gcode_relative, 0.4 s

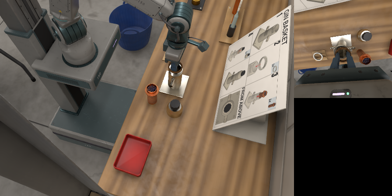R 513 -56 141, 0 0 -100, -9 -100 0, 21. Camera 610 -613 889, -18 46 -87, 95 30 -4

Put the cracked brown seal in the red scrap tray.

G91 G1 X-13.8 Y-77.2 Z0.1 A0.0 B0.0 C0.0 S24.3
